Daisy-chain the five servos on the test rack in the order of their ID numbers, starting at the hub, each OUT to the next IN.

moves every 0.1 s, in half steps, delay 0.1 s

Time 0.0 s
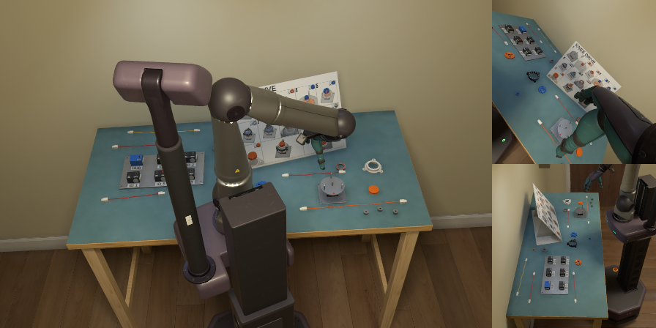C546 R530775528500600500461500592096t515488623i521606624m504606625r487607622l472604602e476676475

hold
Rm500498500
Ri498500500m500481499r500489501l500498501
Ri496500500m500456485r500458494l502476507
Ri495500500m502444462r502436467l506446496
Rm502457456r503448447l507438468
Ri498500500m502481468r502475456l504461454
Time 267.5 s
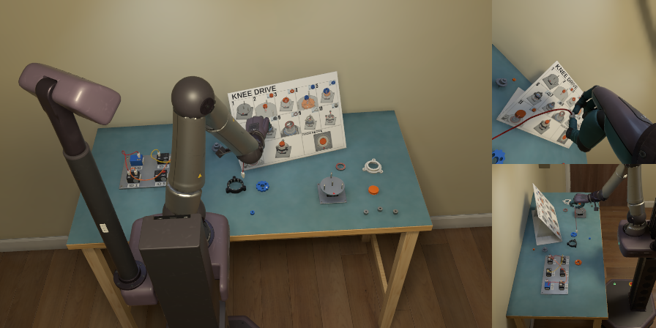C546 R488787563526584547490454588002t517534607i519557608m506545563r490543556l478541551e454679481

R387466554511518529500t500507496i501493496
R389476563509518528500t501508495i502492495
R392484571507518528500t501510495i502491495
R396490575504518530500t501511494i502490494
R398496579502518530500t501512494i502489493
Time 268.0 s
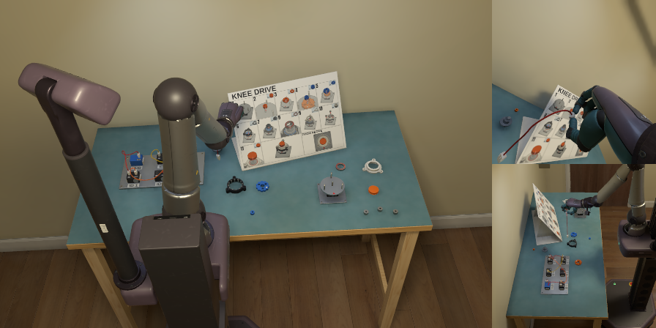C546 R463780577514585550513448584002t517534606i519557608m506545563r490543556l478541551e445677478

R398500581500518530500
R398502581498518530500
R398504581498518530500e489520566
R400506581498518532500e487522569
R402510583496518532500
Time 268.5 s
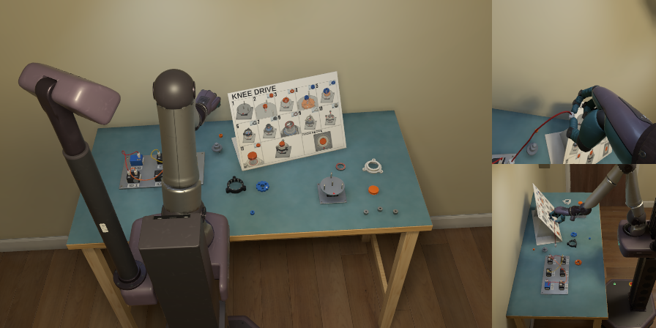C546 R443780593503587549533453582001t517535606i522556608m506545563r490543556l478541551e443680490

R404512583496518532500
R404514583496518530500t502510495i499490494
R404516581498518530500t502511494i499489493
R404518581498518530500
R404524579498516530500
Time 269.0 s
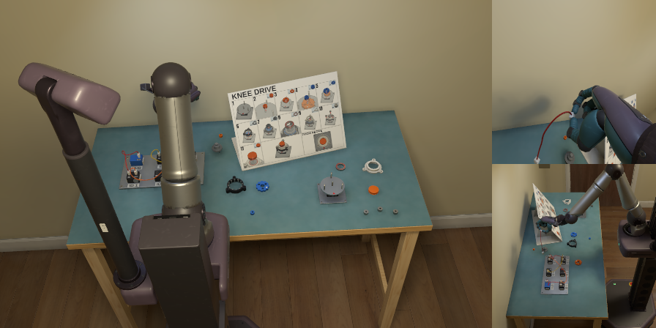C546 R419784612488587548554465576001t517535606i521556607m506545563r490543556l478541551e438686506

R404532577498516530500t503511494
R408542569498518530500
R417548560500518530500
R428552546500518530500
R440552535502518530500
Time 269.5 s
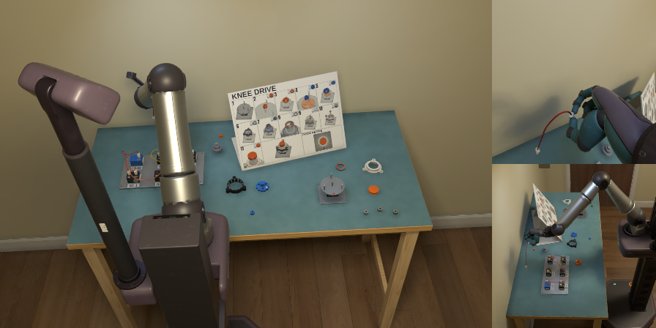C546 R401791627477584549568478570001t517535606i521556607m506545563r490543556l478541551e431698522

R453546526502520530500
R463542518502520530500t502507496i499492495
R471532513503518526500t502504498i498495497l500501499
R480524509503514522500
R488514505503508514500i500496498
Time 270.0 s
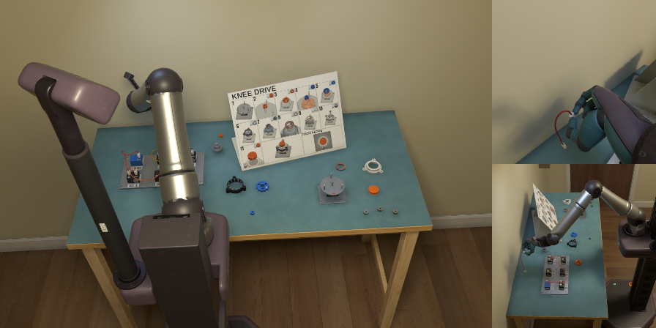C546 R390801633467577554580494559001t518534607i519556607m506545563r490543556l478542551e426708532

R494508502504506508500i501496498
R498504500502502504500
hold
hold
R502498498
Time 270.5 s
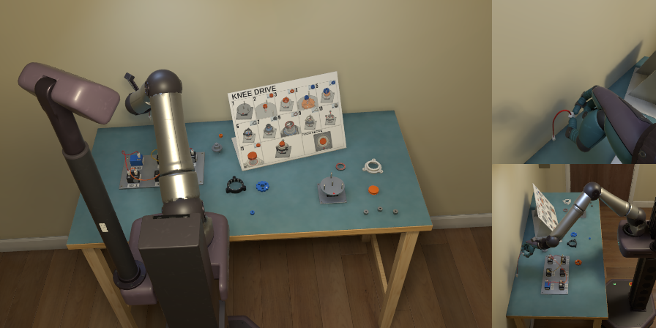C546 R388803635464574556583498556002t518534607i519556607m506545563r490543556l478542550e425711533

hold
hold
hold
hold
R504498496
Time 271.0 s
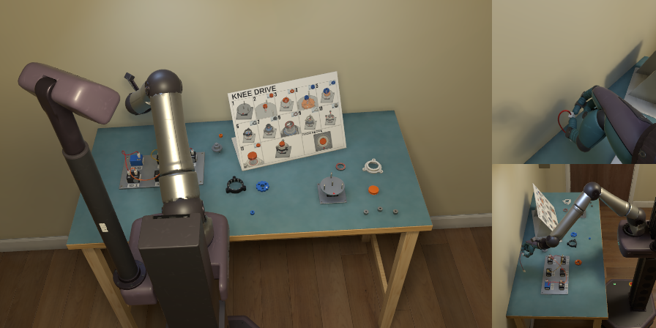C546 R388803635464574556583498556002t518534607i519556607m506545563r490543556l478542550e425711533

hold
hold
hold
hold
hold
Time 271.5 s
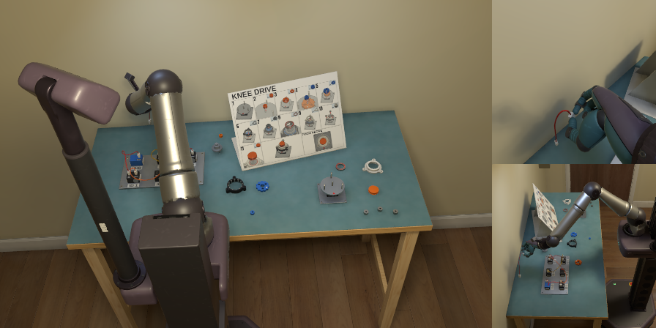C546 R388803634464574556583498556002t518534607i519556607m506545563r490543556l478542550e425711533

hold
hold
hold
Rt500505497
hold
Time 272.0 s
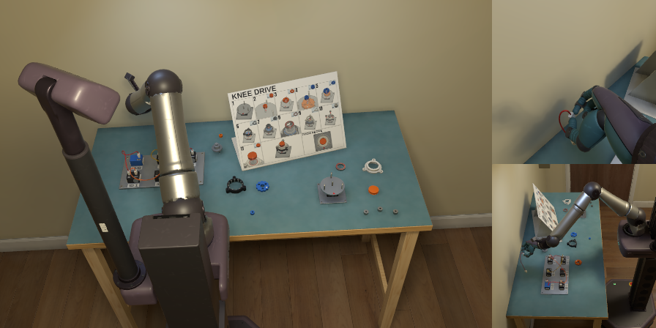C546 R388803634464574556583498556002t518534607i519556607m506545563r490543556l478542550e425711533

hold
hold
hold
hold
Rt500506497i501494497
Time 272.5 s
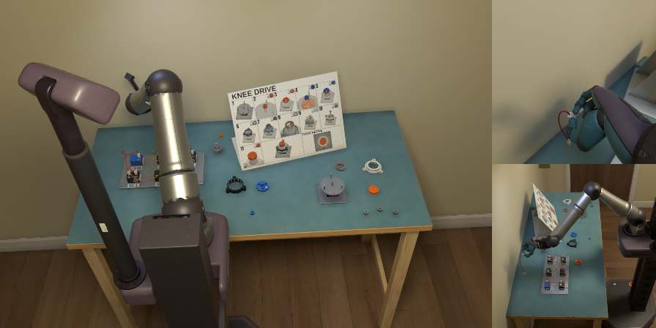C546 R388803634464574556583498556002t518534606i519556607m506545563r490543556l478542550e425711533

hold
hold
hold
hold
hold
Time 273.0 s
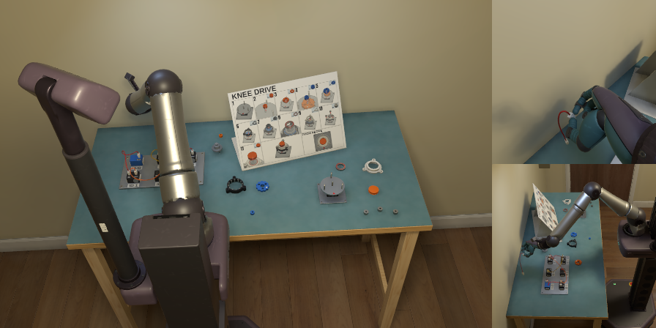C546 R388803634464574556583498556002t518534607i519556607m506545563r490543556l478542550e425711533

hold
hold
hold
hold
hold
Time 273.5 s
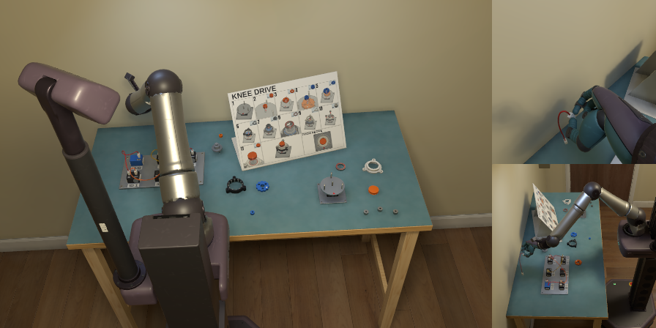C546 R388803634464574556583498556002t518534607i519556607m506545563r490543556l478542550e425711533

hold
R500506504
R498516510
R495530520i501495498
R497540524t499505498l501500501
R505546524
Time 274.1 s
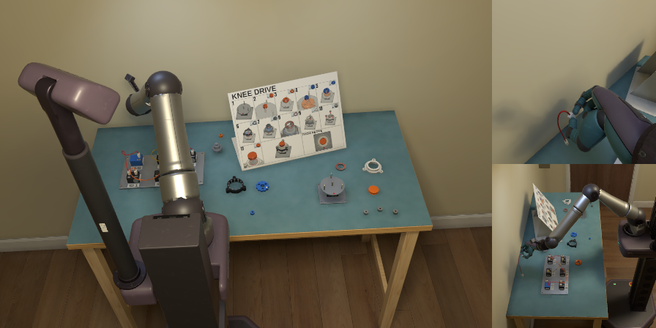C546 R388805636464574556583498556002t518534607i519556608m506545563r490543556l478542550e425713535

R513548521500500500500l501499501
R525546513494498496500t501505498i500496498m500500501
R534542508488494491500t501503499i500498500
R540538502481488485500t500502501i499499502m500499511r500497510l500497508
R544536498475484479500t500502502i500499502m500499511
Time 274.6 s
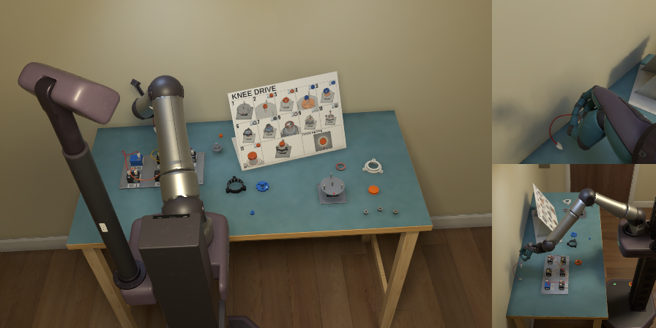C546 R391816640465578553582498557000t518539605i520551606m506545564r490543557l479541551e424720540

R544534496471480475500t500503501
R546530496469480472500t501500500
R534522496477486479500t501504497i501495497m500500499r500501499l501501500
R520512495487492489500t500502498i500497498m500500497r500500497l501501498
hold
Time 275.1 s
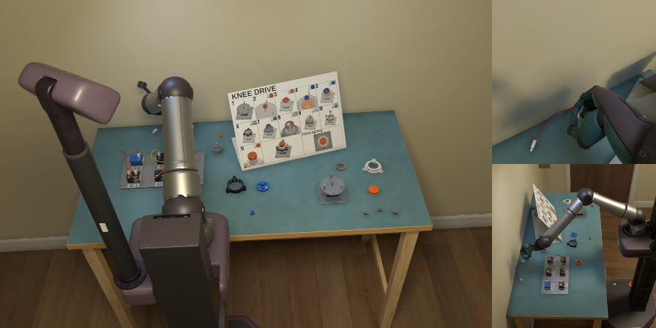C546 R399823639473590534574497567000t518539607i519551608m506544574r490540566l479539559e430724542

Ri500498499m500500497r500500497l500500497
Rm500500497l500500498
R502498498r500501498l500501498
Rm500500498r500501498
hold
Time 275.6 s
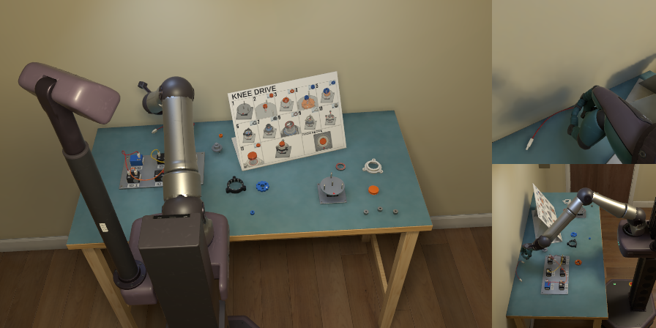C546 R400824639474591531574497568000t517539606i519551608m507544569r490540562l479540556e431724542

hold
hold
R492502496498494496500t500501499i500500499
R484504495494486492500t500496501i499506500m500500502r500500502l500500502
R474508495489476487500t500491500i498513500m500500505l500499504
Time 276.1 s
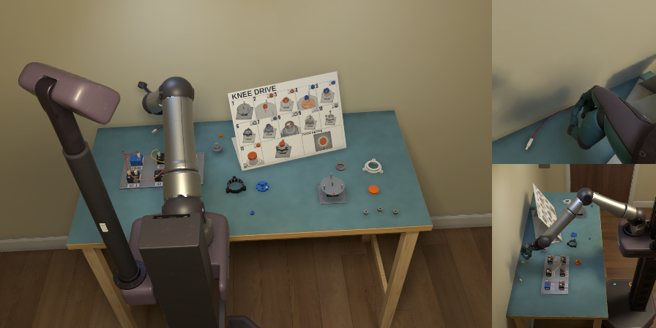C546 R399824639475592531572497569000t517539606i519551607m507544568r490541561l479540555e431724542

R474508495487470483500t500489501i498514500m500500505
R472510495485466479500t500492501m500499503r500500502l500499503
R472510493485462477500t500496500m500500502
R470508495487460475500r500500502
R470508493489460473500t500500499r500500502
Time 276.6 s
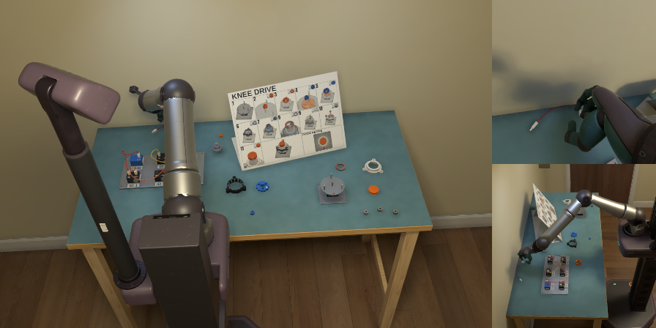C546 R394827638482597516554496584011t517528607i517566607m507543574r490541564l478539559e431727544

R472510495489460471500i500499500
R470510495491460472500r500499501
R472512497493460472500
R472514497495460472500
R474516499497460472500
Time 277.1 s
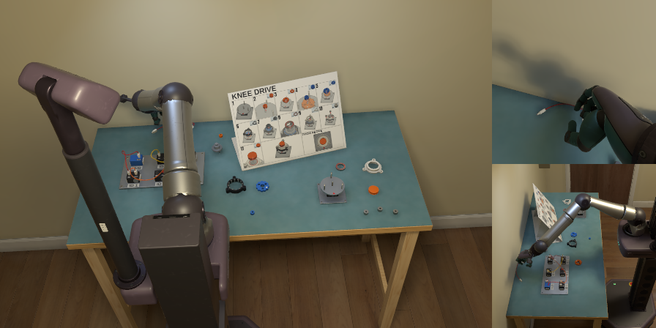C546 R388829637500600506527494596011t517529606i517565607m507543574r490540566l478539560e429731546

R474516501497460472500
R476518503500460470500
R478520503502460470500
R480522505505462470500
R484524507505462472500
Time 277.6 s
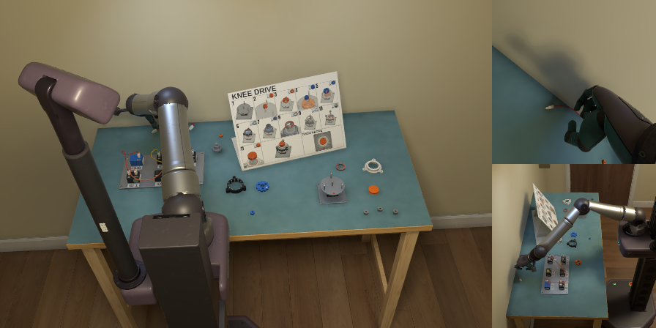C546 R383833637518598507499493600011t517529606i517565607m507543574r490540566l478539560e424736547

R484524509507460472500
R486526509509460472500
R488526509511460473500
R490526509513462473500
R490526509513462475500
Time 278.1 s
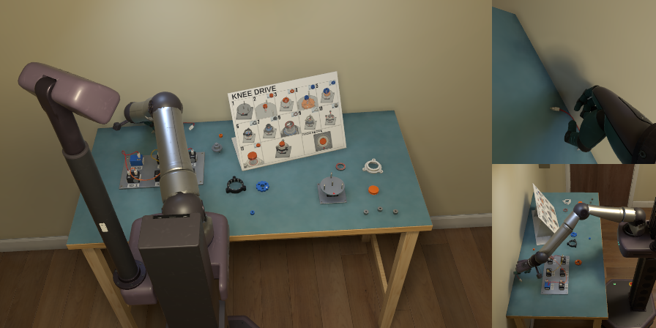C546 R380839640535591521467491594011t517529606i517565607m507543574r490540566l478539560e420741547

R491526512515466479500
R491526512513472483500
R494526510511478487500
R496520510
R498516508
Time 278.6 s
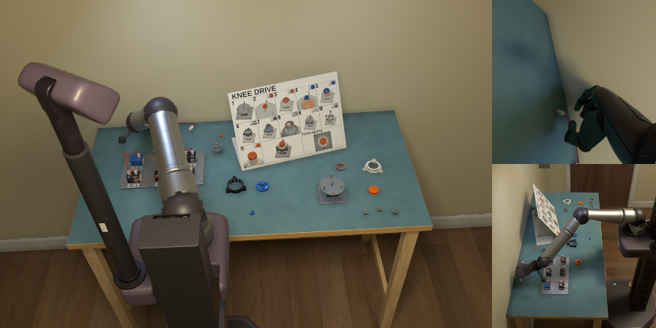C546 R378844644542583537446490584011t517529606i517565607m507543574r490540566l478539560e415745547

R500512504
R502506502
R502502500
hold
hold
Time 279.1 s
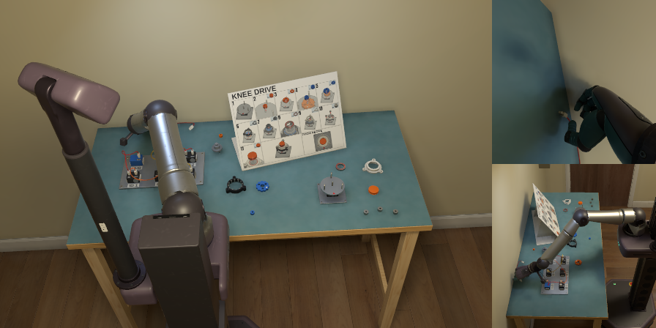C546 R378846645542582538445490583011t517529606i517565607m507543574r490540566l478539560e414749548

hold
R502506500
R500514502
R500522502
R500522502
R502520500
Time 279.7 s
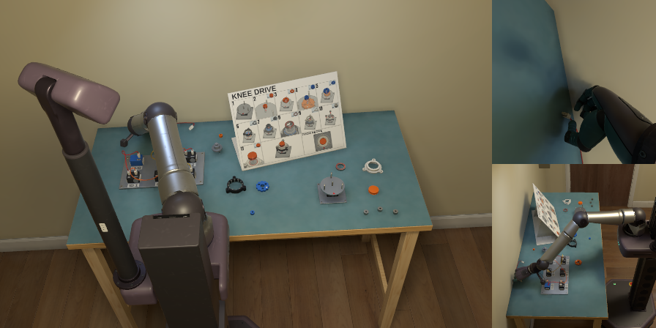C546 R378849646542583538445490583011t517529606i517565607m507543574r490540566l478539560e414751548

R502518500
R502512500
R502510498
R502506498
hold
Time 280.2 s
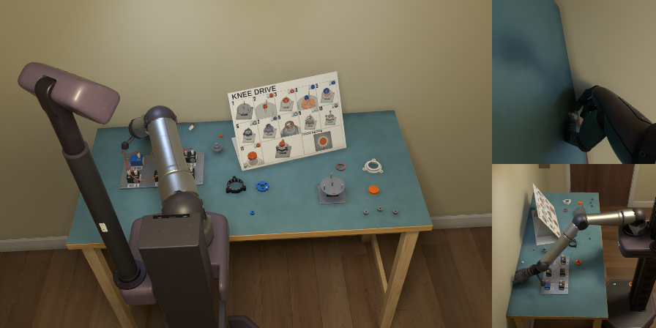C546 R378853646542583538445490583011t517529606i517565607m507543574r490540566l478539560e413755548

hold
Rt501504500i501495500
hold
hold
Rt500503500i500495500
Rt500502501
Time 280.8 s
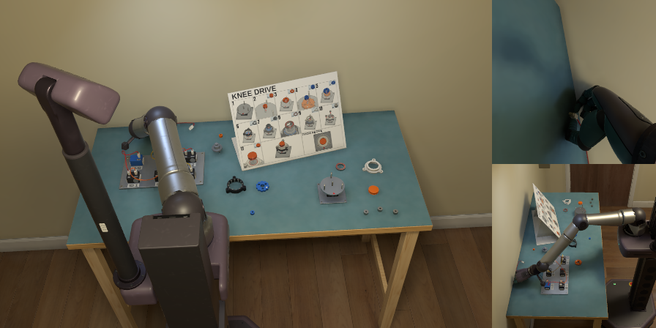C546 R378853646542583538445490583006t517531606i518561608m507543574r490540566l478539560e413755548

Ri500495501
Rt501502500i501495500
R502498498t501503500i501495500
Rt501502500i500499499
Rt501502498i501496497m500500499l501500499
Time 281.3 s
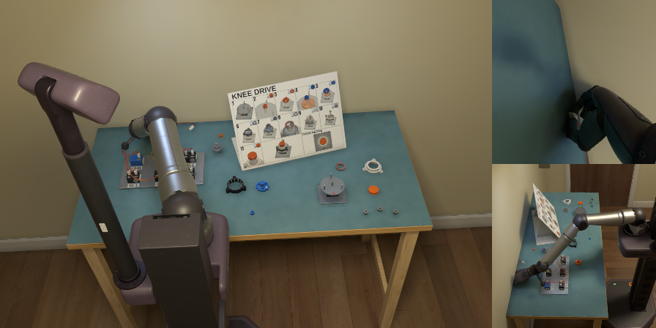C546 R377853646542583538445490583000t517534606i519555608m507543574r490540566l478539560e413755548

Rt501506496i501493495m500500497r500500497l501500497
Rt501508496i502491495
Rt500504498i501495497m500500497r500500497
Rt500503499i500496498m500500497r500500497l501500497
Ri500496498m500500497
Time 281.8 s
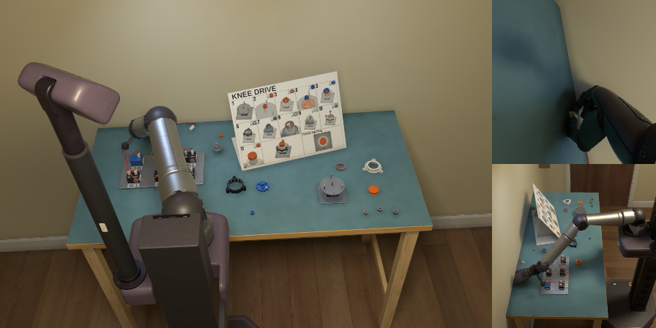C546 R378853646542583538445490583000t518536605i520554608m507544571r491540563l479539557e413755548

Rm500500497r500500497
Rm500500497r500500497l500500498
Rt501504499i501494498m500500497l500500498
hold
R502496496m500500497r499501498l500501498
